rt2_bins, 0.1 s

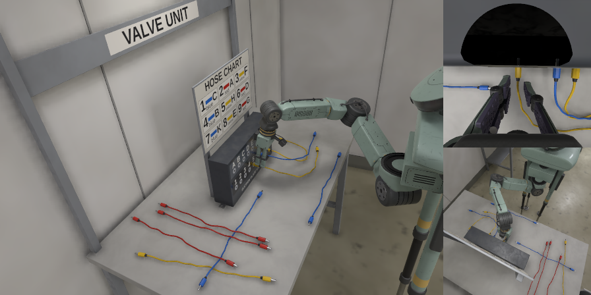R 744 -48 111, 20 0 -98, 0 -100 0, 26. Base. Camera 267 990 934, 46 -70 -54, -87 -48 -11

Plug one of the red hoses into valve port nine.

0 121 140 130 128 128 150 141 128 128 128
